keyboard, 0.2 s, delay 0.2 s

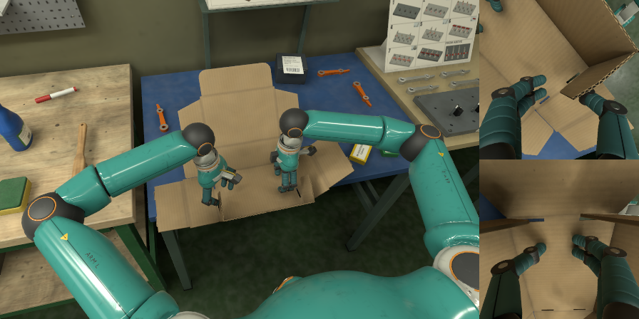R 144 739 521, 0 100 0, 26 0 -97, 39, tips 0 -29 145, 12 28 146, -12 28 146. L -32 702 447, 19 98 6, -50 15 -85, 40, tips 0 30 146, 12 -28 146, -12 -27 147. Base. Camera 1608, 2 78 63, 100 -3 0

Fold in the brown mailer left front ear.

R> z5 L> d23 f6 s5 k1 e8 j3 x2
